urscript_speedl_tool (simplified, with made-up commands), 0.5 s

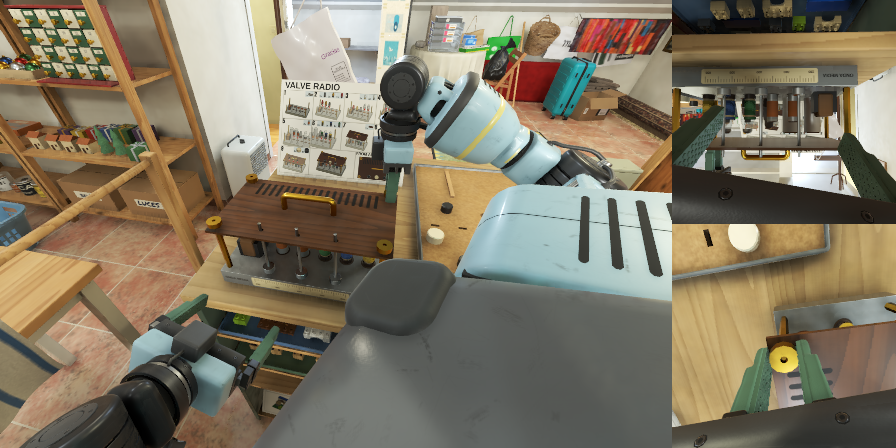R 114 323 489, 1 100 -1, -11 0 -99, 25. L -148 373 226, 21 45 87, -92 -20 33, 110. Base. Head -55 40. Camera 1327, 0 64 77, 100 0 0

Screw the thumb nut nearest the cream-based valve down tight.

right: speedl(in_tool([0.000, 0.000, 0.000, 0.00, 0.00, 0.14]), a=5)
right: rq_move(214)
left: speedl(in_tool([0.000, 0.000, 0.000, 0.00, 0.00, 0.00]), a=5)
left: rq_move(0)
set_base([0.000, 0.000, 0.000])
set_head([0.00, 0.00])
